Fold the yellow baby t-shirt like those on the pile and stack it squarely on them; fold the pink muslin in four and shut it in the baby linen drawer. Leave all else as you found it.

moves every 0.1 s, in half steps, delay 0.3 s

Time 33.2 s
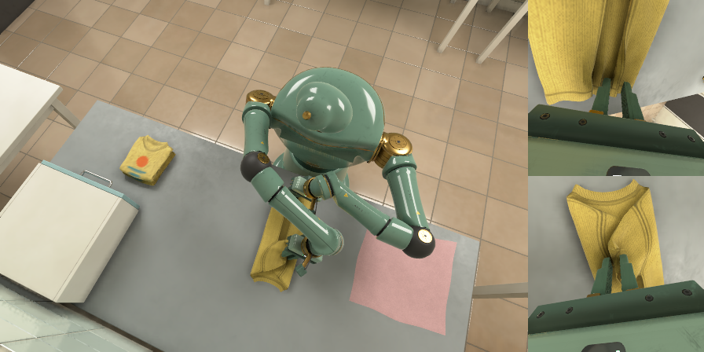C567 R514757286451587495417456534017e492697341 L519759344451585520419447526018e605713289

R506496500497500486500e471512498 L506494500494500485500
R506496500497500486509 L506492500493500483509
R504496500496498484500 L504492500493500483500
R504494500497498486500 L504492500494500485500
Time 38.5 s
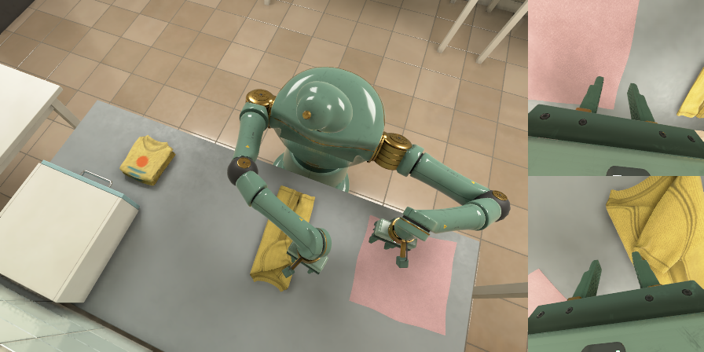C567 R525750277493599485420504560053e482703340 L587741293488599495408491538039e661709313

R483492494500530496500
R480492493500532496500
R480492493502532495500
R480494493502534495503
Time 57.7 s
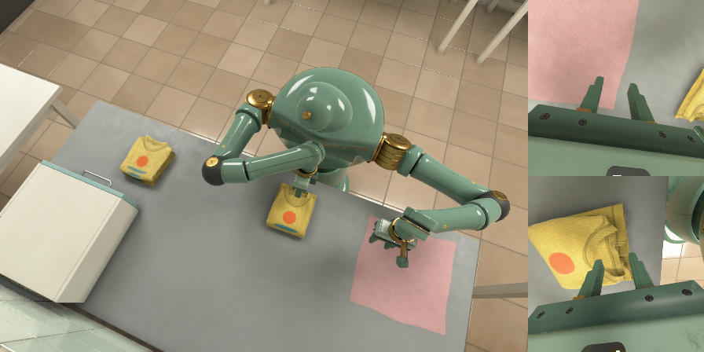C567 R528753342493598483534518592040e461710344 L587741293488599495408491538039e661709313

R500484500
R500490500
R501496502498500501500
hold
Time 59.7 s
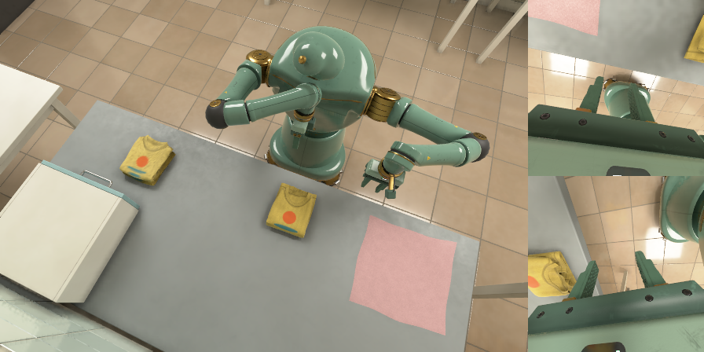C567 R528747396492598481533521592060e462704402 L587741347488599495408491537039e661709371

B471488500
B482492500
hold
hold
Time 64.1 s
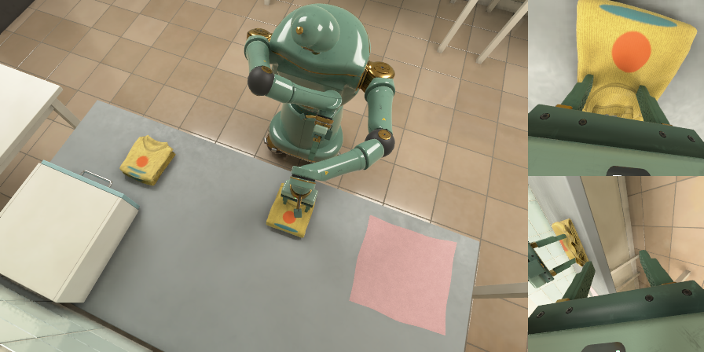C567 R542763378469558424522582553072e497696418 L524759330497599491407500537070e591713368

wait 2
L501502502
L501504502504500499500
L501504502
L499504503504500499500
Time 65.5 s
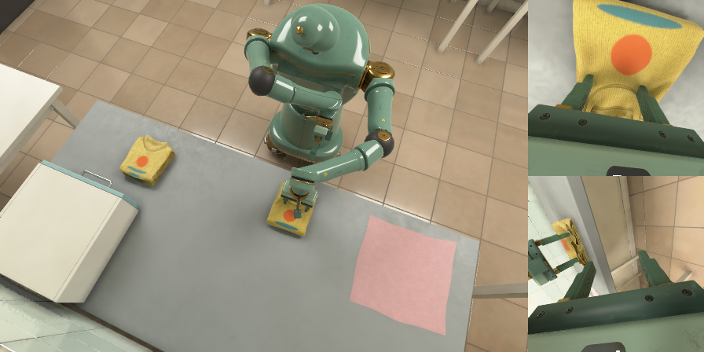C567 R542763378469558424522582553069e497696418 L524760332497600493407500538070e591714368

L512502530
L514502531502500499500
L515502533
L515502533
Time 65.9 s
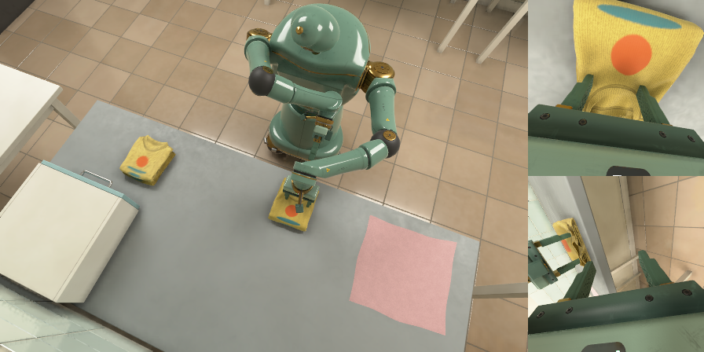C567 R542763378469558424522582553069e497696418 L526760337497600493407500538070e596713367

L513500532
L513500532
L513502532
L512502530
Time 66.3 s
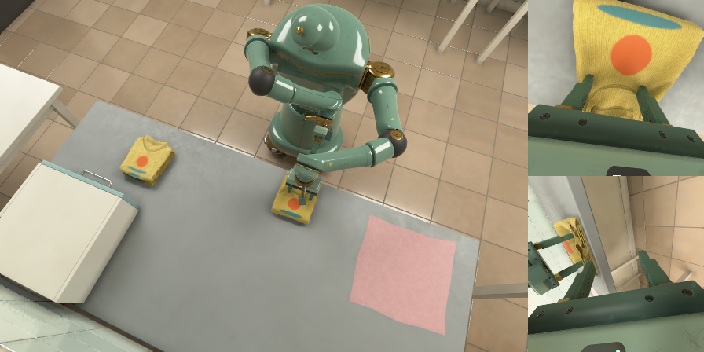C567 R542763378469558424522582553069e497696418 L529760343497600493407500538070e601712367

L510502526
L510502524
L508500520
L506500515
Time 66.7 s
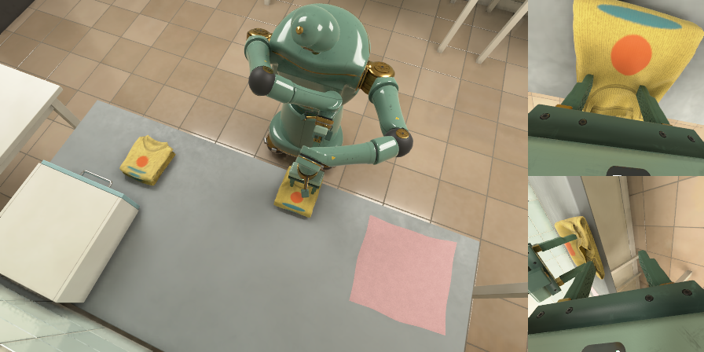C567 R542763378469558424522582553069e497696418 L531760349497600493407500538070e605711367

L504502509
hold
hold
hold
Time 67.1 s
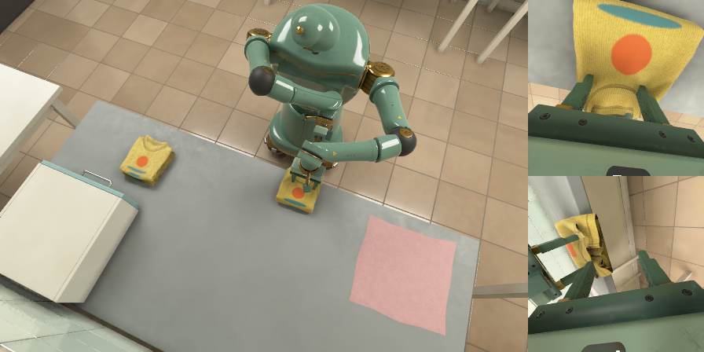C567 R542763378469558424522582553069e497696418 L533760353497600493407500538070e607710367

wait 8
R498500494498500501503
R495502487496500501507
R492504480494500502500
R490504476494500502506
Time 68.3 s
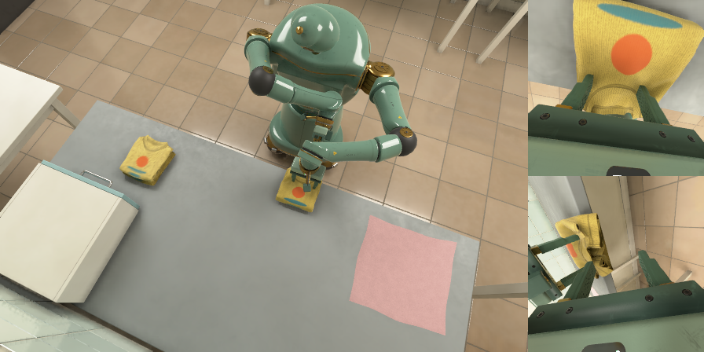C567 R542763378469557424522582553069e497696418 L533760353497600493407500538070e607710367

R489504472493500503500
R488504470493500503505
R488504470493500503500
R487502468491500504503
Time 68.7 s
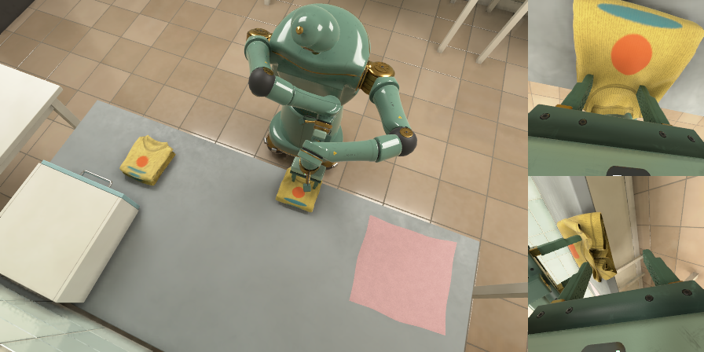C567 R540764373468554422520584550082e497697418 L533760353497600493407500538070e607710367

R488500470489500504500
R488498470489500504500
R489498472489500504500
R490496474489500504500e512498502
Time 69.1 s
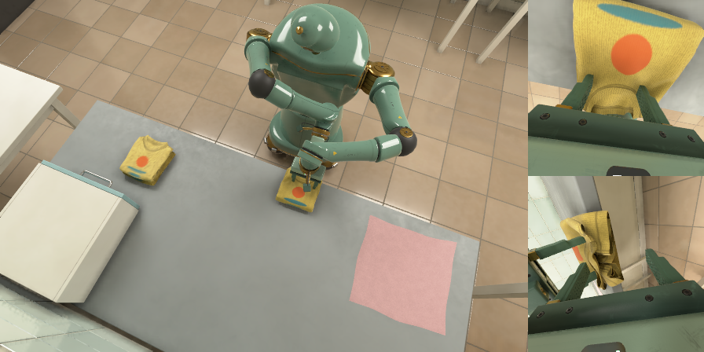C567 R537765367466548419518588544090e497698417 L533760353497600493407500538070e607710367

R492494480489498504500e515490505
R491492482489498504500e517488506
R491496484493500503500e512492504
R496496489494500502503e510496503
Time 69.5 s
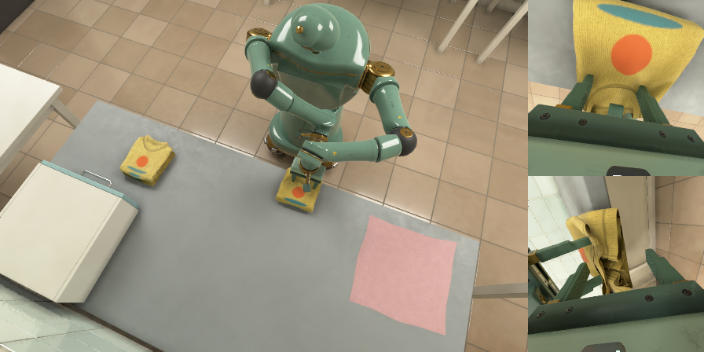C567 R535765360465540415515592537090e499699417 L533760353497600493407500538070e607709367

R499494496e505496502
R500492500497500499494
R500494500
R500494500
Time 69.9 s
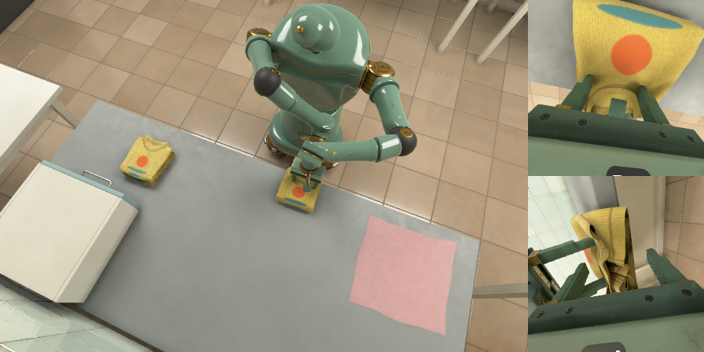C567 R534764358465534413512594532093e501697418 L533760353497600494407500538070e607710367

R501492502
R501492504500500500494
R501494504
R503494507500500500496
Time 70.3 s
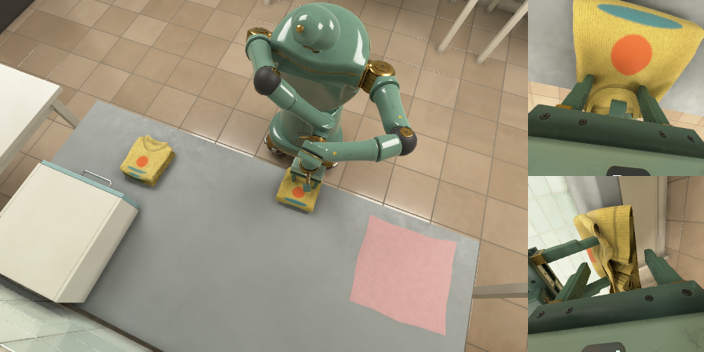C567 R534762357465534413513594532087e501696418 L533760353497600494407500538070e607709367

R504494509
R504494511500500500496
R504494511
R504494509501500502492
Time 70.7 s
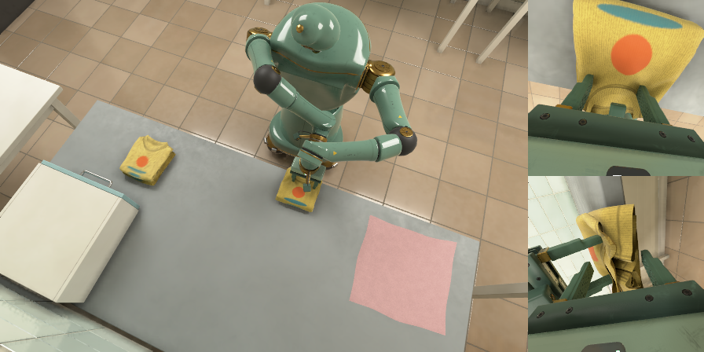C567 R534761359465534413513594532077e501695419 L533760353497600494407500538070e607709367

R501492504
R500492500500500500493
R497492499
R499492498500500500495
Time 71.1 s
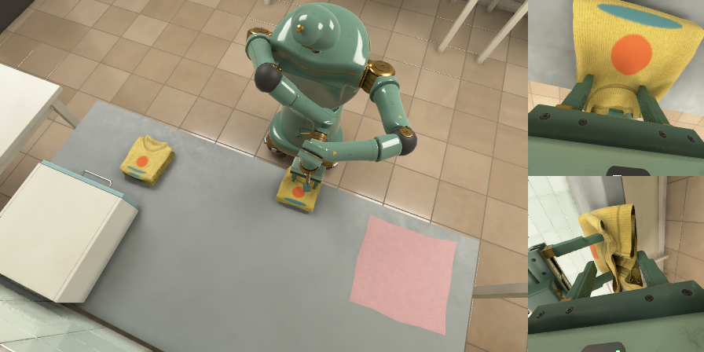C567 R535760360465534413512594532065e502694419 L533760353497600493407500538070e607709367

R499492498
R499494496500500500497
R499496496
hold
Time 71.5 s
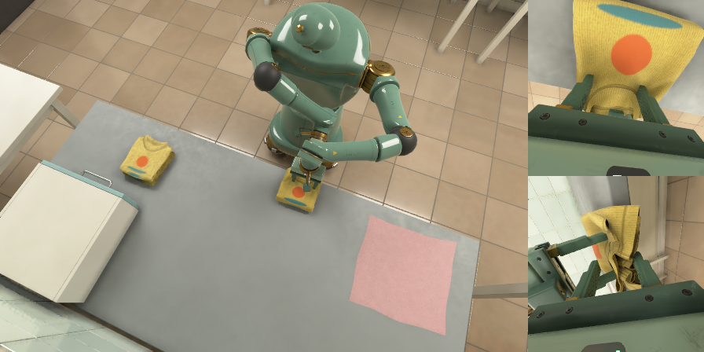C567 R535759360465534413513594532053e502693420 L533760353497600493407500538070e607709367

R499498498
hold
R500498500
hold
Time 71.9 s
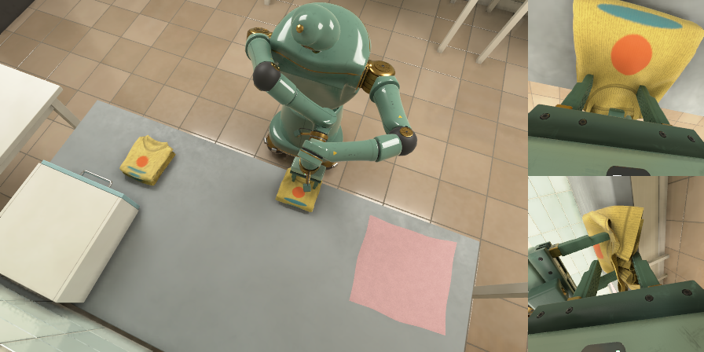C567 R534758359465535413513594532050e501692420 L533760353497600493407500538070e607709367

R501498502500500500503
R501500502 L499500498
R501502502500500500505 L498500494
R501504502 L497502493
R501504502500500500505 L496502491
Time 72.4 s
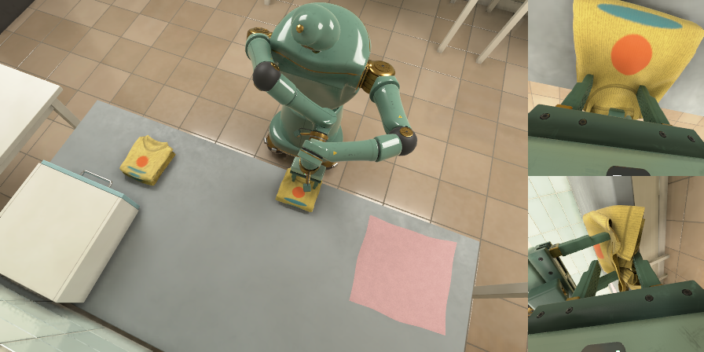C567 R534758359465535413513594532053e501692420 L533760353497600493407500538070e607709367

L495500487
R500502500500500500503 L494500485
R499500498 L494502485
R499498498 L497502486
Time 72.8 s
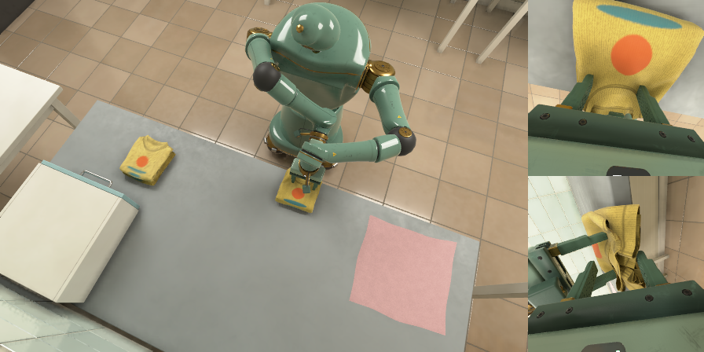C567 R534759359465535413513594532063e501693420 L532760352498600494407500538070e606710367

R499498496 L495502487
R498498494500500500504 L495502487
L496502491
R497498499 L497500493
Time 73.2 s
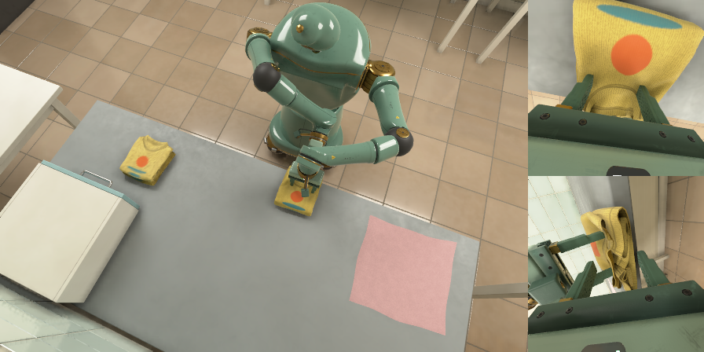C567 R534759359465535413513594532066e501693420 L531760349498600494407500538070e604710367

R499498498
hold
hold
hold
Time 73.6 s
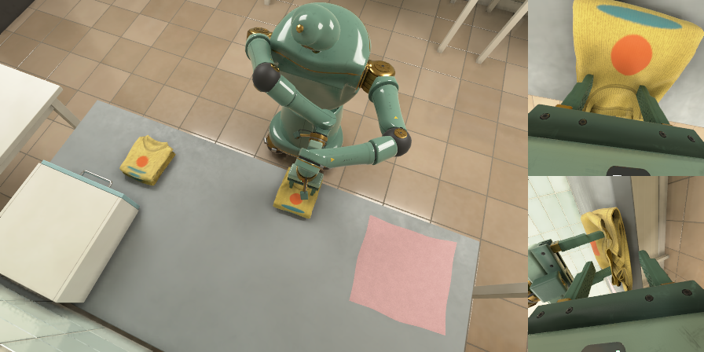C567 R534759358465535413513594532070e501693419 L530760347498600494407500538070e603710367

R501498502498500501503 L503502501
R501498502498500501494 L503502503
L503500507
R499500503500500500489 L504500509
L504502511
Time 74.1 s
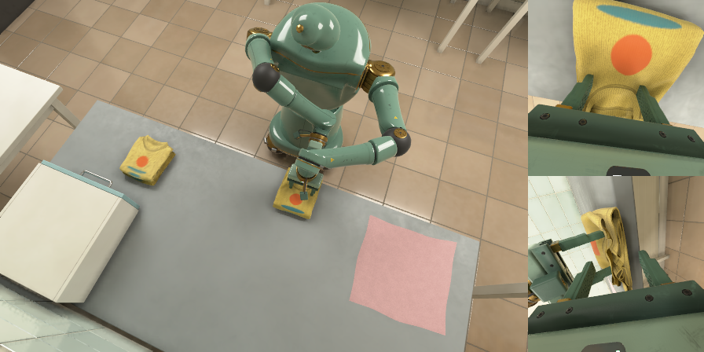C567 R534758358465534413513594532072e501693419 L530760346498600494407500538070e603710367

R501498502 L506502510
R501500502 L505502513
R501502502500500500493 L505500513
L505500513
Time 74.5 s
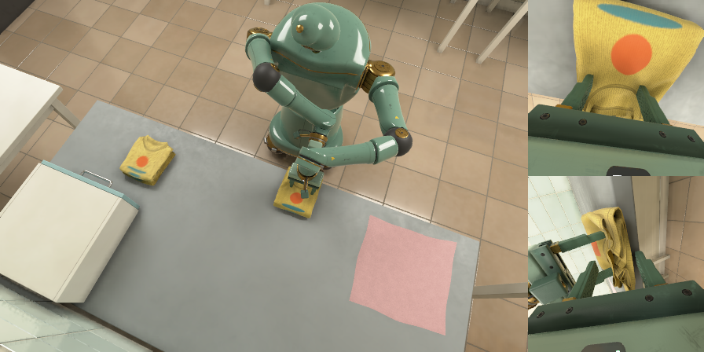C567 R534759358465534413513594531060e501693420 L531760348497600493407500538070e604710367

R501500502500500500496 L505502513
R501498504 L504502511
R501498504500500500497 L504500511
L504500509
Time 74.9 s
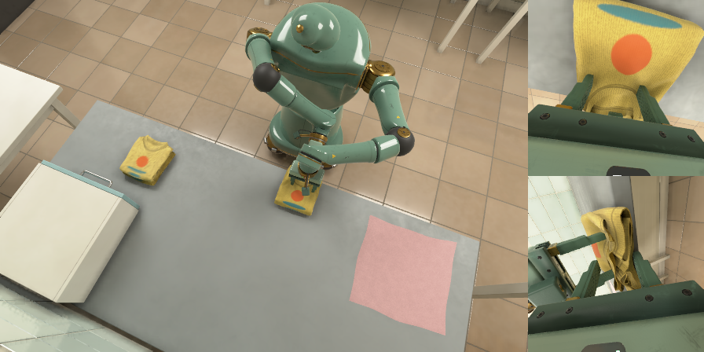C567 R534759358465534413513594532053e501693419 L532760350497600493407500538070e605710367

L503502507
R501498502
hold
hold
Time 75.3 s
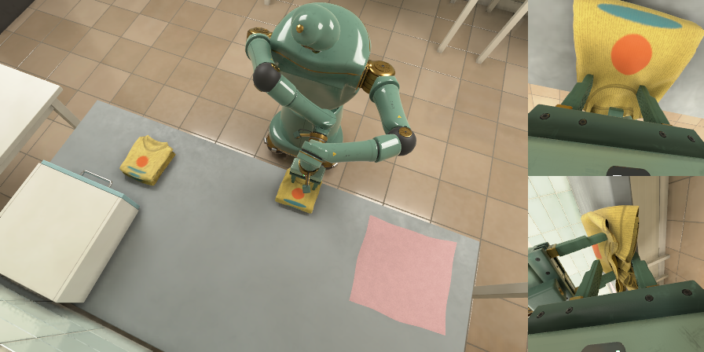C567 R534759358465534413513594532046e501693420 L533760352497600493407500538070e606709367

hold
R501502502500500500492
R501504504500500500484 L501500502
R501506504
R501506504500500500492
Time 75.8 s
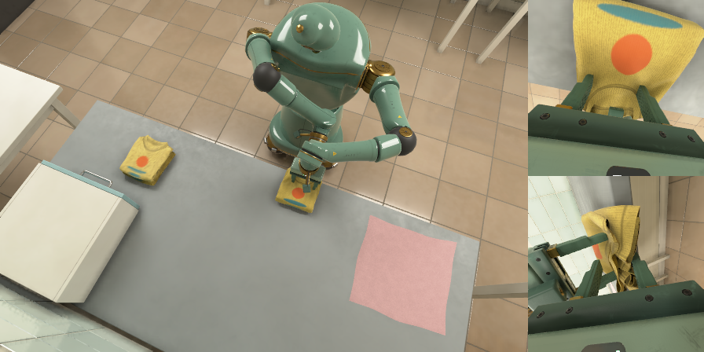C567 R534759359465534413513594532046e501693420 L533760352497600493407500538070e607709367

R501506504
R501504504500500500490
R501504504500500500490
R501506504500500500495
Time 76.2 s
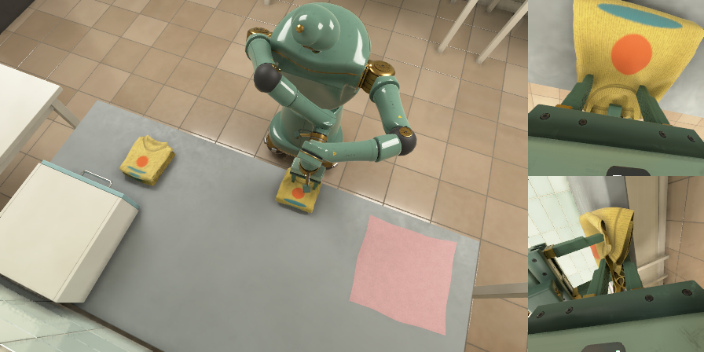C567 R534760359465534413513594532022e502694419 L533760352497600493407500538070e607709367

R501506504
R501504504
R501504504
hold
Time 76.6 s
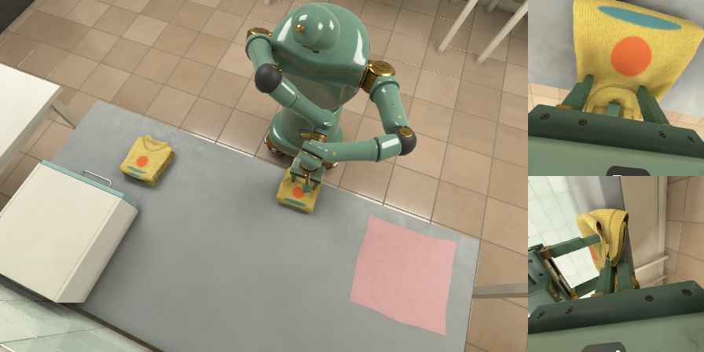C567 R535761360465534413513594532006e502694419 L533760353497600493407500538070e607709367

hold
hold
hold
hold
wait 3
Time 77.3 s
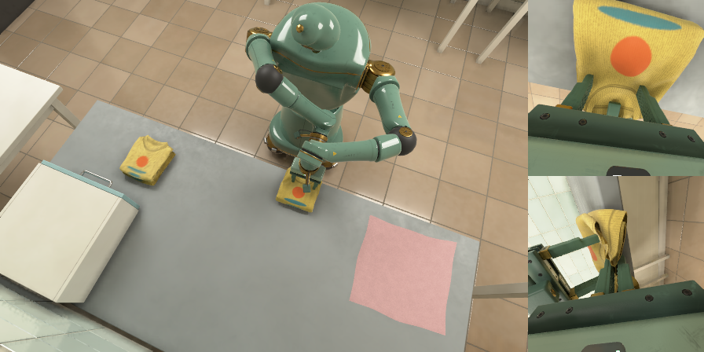C567 R535762360465533413513594531007e503695419 L533760353498600494407500538070e607709367

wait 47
L499486498
L500470496
L500456496
L502450495
L504450494
L510454494
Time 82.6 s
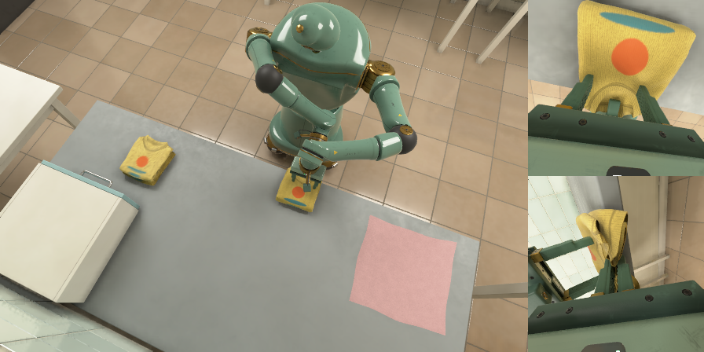C567 R535762360465533413513594531007e503695419 L533756352498600494407500538070e606708368

L524458490
L540460486
L559464481
L575470477e558502505
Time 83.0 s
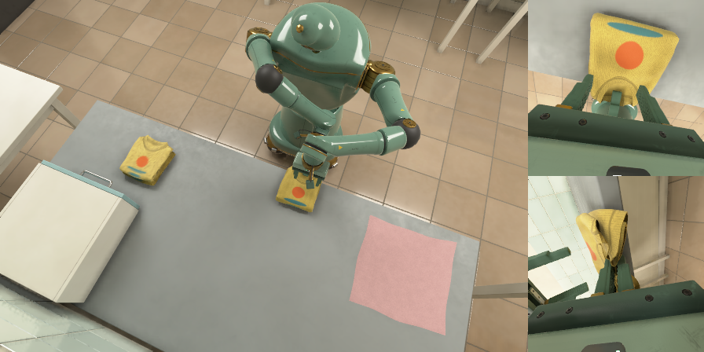C567 R535762360465533413513594531007e503694419 L534746351498600493407500538070e606702369

L580480475e563506507
L578490475500500500497e562506510
L575494477e558510511
L574500479502500499497
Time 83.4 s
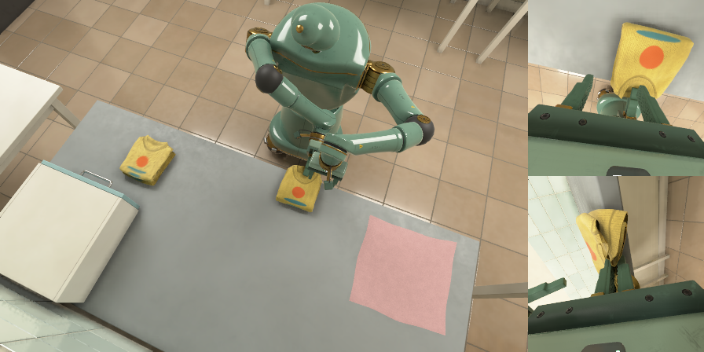C567 R535762360465533413513594531007e503695419 L548739346497600493407500538070e616699371

L571500483
L567502484
L563500486
L560498489500500500497
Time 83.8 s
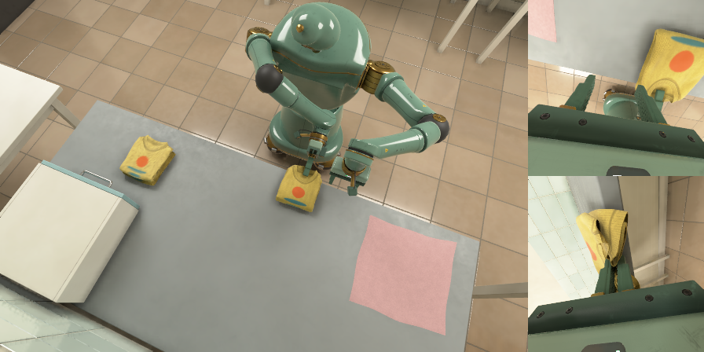C567 R535761360465533413513594531007e503694419 L564738341497600494407499538064e629702373

L556498489
L549500489
L540500493
L533498496
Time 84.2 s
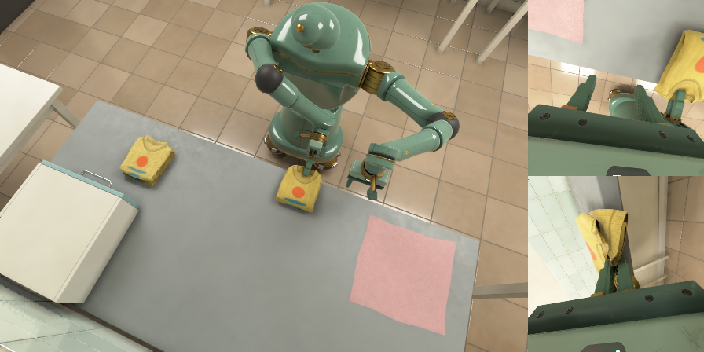C567 R535762360465533413513594531007e503694419 L577738338497600494407499538061e639704377

L518498497
L506500500499500498503
L500500500
L500498500500500500496
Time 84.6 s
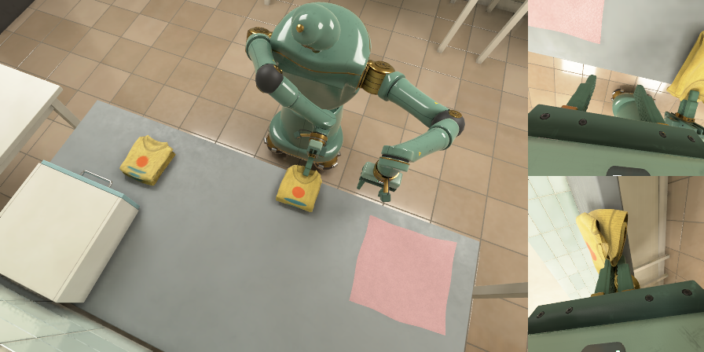C567 R535762360465533413513594531007e503694419 L585738337497600494407500538061e644706379

hold
hold
hold
R500496500504500499500
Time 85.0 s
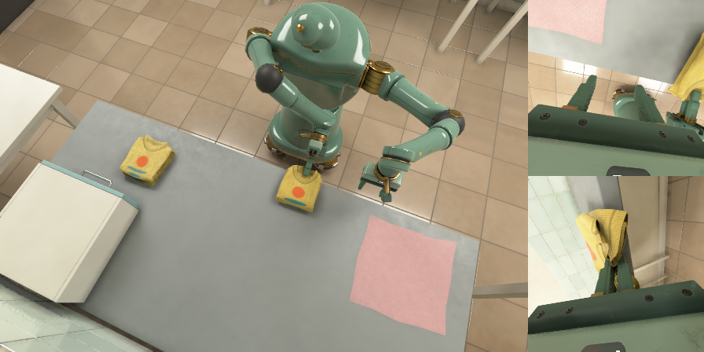C567 R535762360465533413513594531007e503694419 L586738336497600494407500538060e645706380

R499488498506500498500
R499480496507500497500
R499476496507500497495
R499474496507500497500
R496472495507500497500
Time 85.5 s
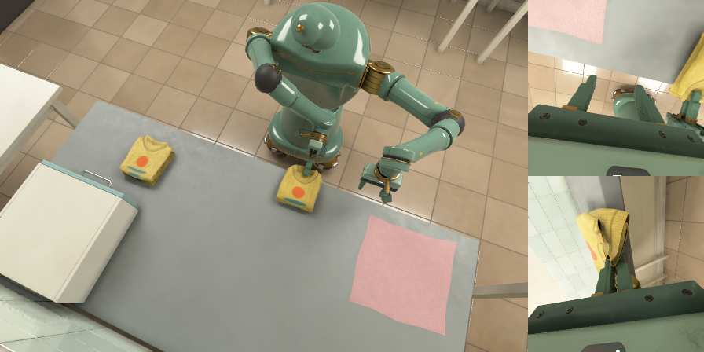C567 R535761360465535413513594532006e502694419 L586738336497600494407500538060e645706380

R495468493507500497500
R494466491507500497500
R494464491509500496500
R494464490509500496500
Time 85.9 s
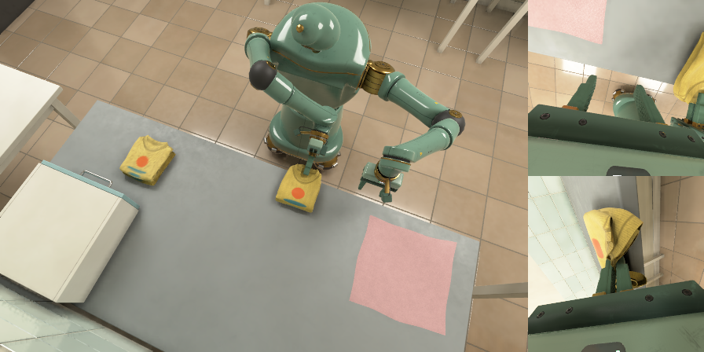C567 R534755359466541415515591538004e497691420 L586738336497600494407500538060e645706380

R493460488509500496500
R492456486509500496500
R491452482509500494500
R487452479509500494500
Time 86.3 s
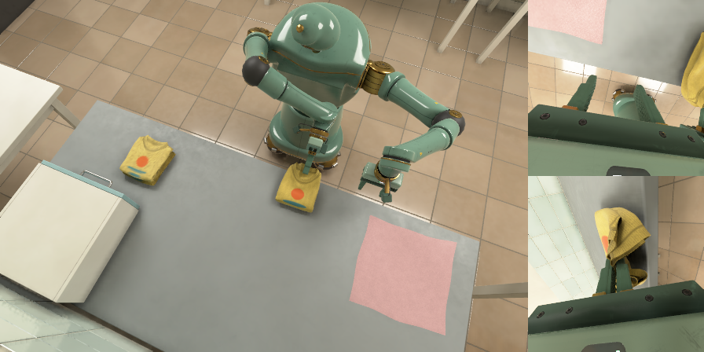C567 R533748356467547418518588544004e492688422 L586738336497600494407500538060e645706380

R486452480509500496500
R484450481511500496500
R483452479511498496500
R483454479511498496500
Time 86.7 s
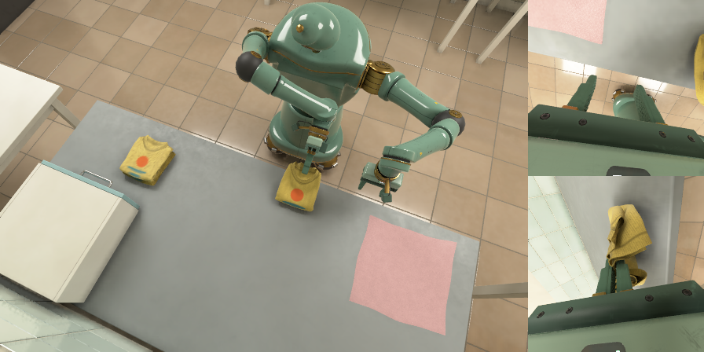C567 R531738353468554422521584549004e487685424 L586738336497600494407500538060e645706380

R483458483509500496500
R480460487509500496500
R471464492507500497500
R461466498505500496500
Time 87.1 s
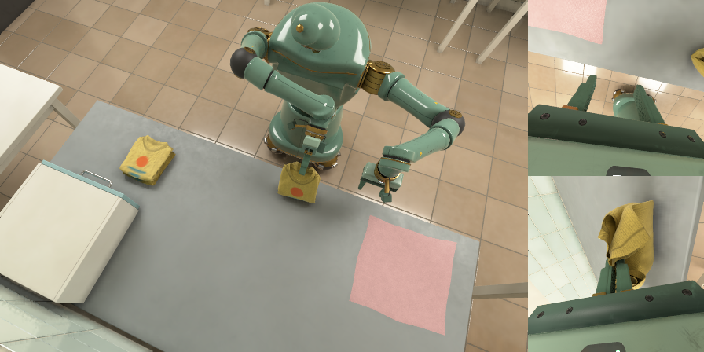C567 R527729348470561427523579557004e483683426 L586738336497600494407500538060e645706380

R447468506506500498500
R436472512506500498500
R429474515506500498500
R425476517506502498500
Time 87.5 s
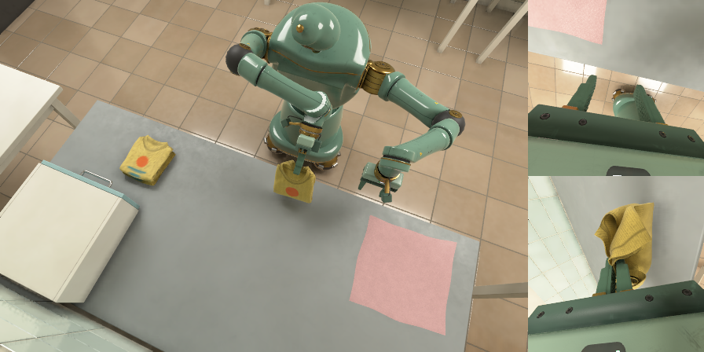C567 R521721346472566430525575561004e479681428 L586738336497600494407500538060e645706380

R423482518506502498500
R426490519506500498500
R429492517
R431494517
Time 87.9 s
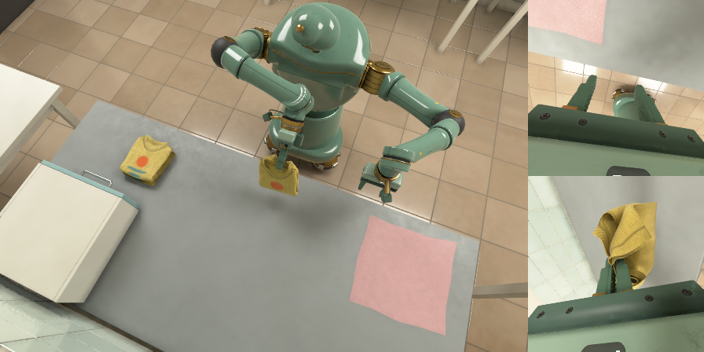C567 R506716349473569433526573564004e467678433 L586738336497600494407500538060e645706380

R433496516
R433496516
R433496516
R434496518
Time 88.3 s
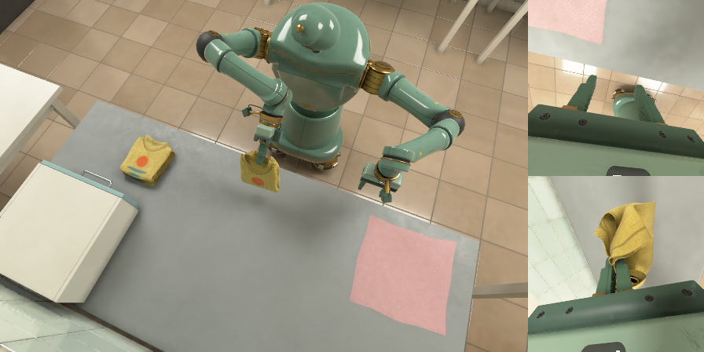C567 R490714352474571434527571565004e455679440 L586738336497600494407500538060e645706380

R434496518
R434496518
R434496518
R436496517
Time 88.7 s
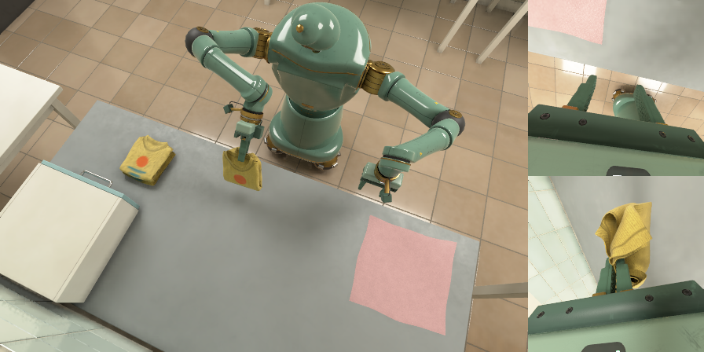C567 R476714356474571434527571566004e445681447 L586738336497600494407500538060e645706380

R438496516
R440498517
R442498517
R442496517
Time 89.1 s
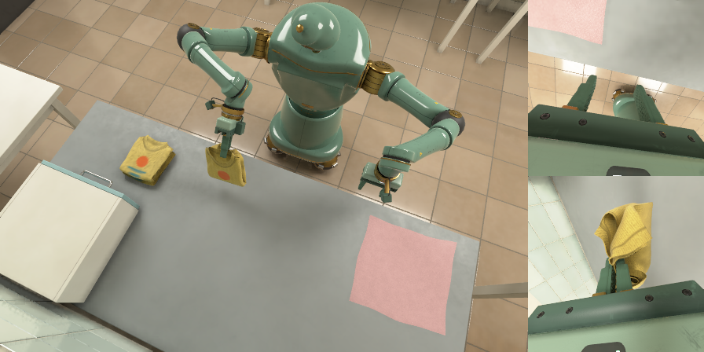C567 R462713359474571434527571566004e437684455 L586738336497600494407500538060e645706380

R444496516
R446498517
R450498515501502502500
R452498515
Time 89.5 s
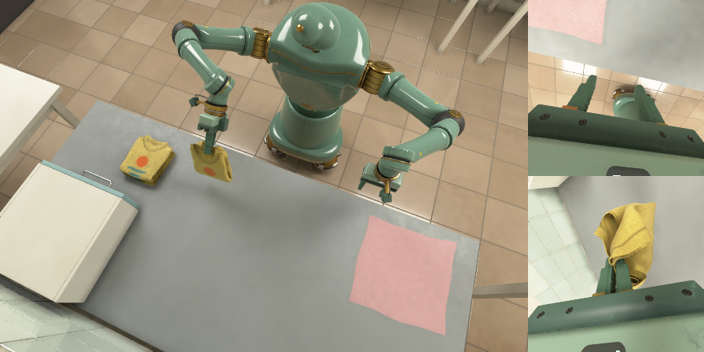C567 R449713362474571435527570566004e431687461 L586738336497600494407500538060e645706380

R456498513
R458498514
R462498513
R466498511
